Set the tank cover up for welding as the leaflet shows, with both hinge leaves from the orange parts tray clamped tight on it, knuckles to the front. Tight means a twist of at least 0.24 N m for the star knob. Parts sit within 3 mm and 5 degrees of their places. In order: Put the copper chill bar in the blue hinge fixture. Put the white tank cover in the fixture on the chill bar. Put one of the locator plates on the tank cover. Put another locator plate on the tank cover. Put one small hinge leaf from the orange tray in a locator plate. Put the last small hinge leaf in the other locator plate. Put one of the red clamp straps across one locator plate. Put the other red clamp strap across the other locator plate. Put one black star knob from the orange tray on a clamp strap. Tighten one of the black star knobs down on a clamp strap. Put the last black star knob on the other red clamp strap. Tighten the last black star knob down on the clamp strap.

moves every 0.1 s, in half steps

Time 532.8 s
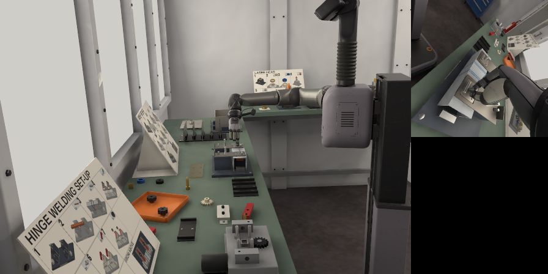C515 R531617662499600503485502401000t511528604i514544605m505537559r492534553e606571690

Rt500496500i499504500
Rt501493500i499510500m500500501r500500501
Rt501495500i499509500m500500502
Rt501499500r500500502
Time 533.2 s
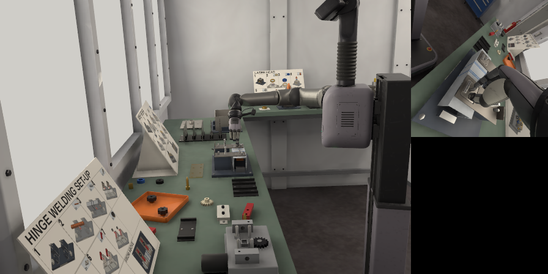C515 R531617662499600502485502401010t512522604i513552605m505537560r492534554e606571690

Rm500500502
Ri500502500
R501494498
R501484498
R501468498501502503500
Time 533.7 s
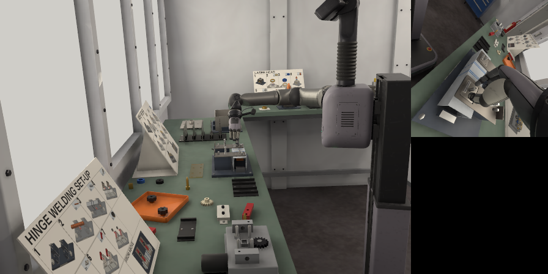C515 R531616662499600503485502401011t512523604i513556605m505537562r492534555e606571690

R502452496501506510500
R502446496504510518500
R504454497506514526500
R506462497509518530500
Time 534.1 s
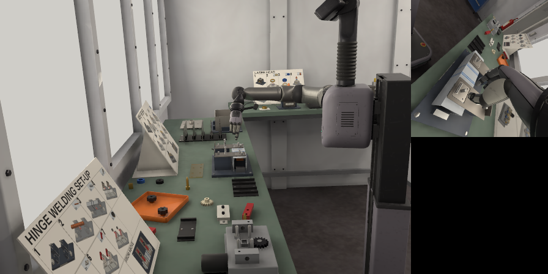C515 R531608662490599505479503402011t512523604i513556605m505537562r492534555e610568692

R506470497508518532500
R505474496506516531500
R504478497504514527500
R502482496504512522500
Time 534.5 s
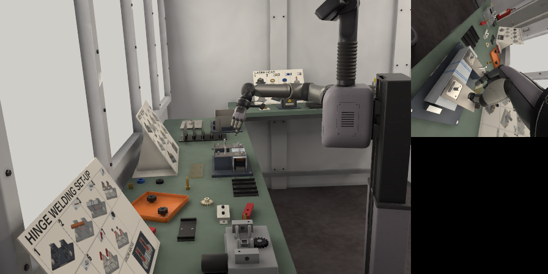C515 R531603662473596511469502405011t512523604i513556605m505537562r492534555e620567694

R502484496503510520500
R502488496501508514500
hold
hold
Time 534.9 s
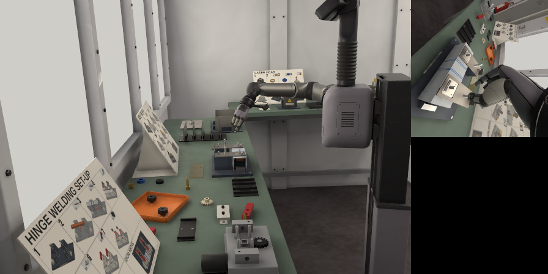C515 R531601662464592514464500407011t512523604i513556605m505537562r492534555e624566694

hold
hold
hold
R501498498500496496500
R500496500499490488500e477506497
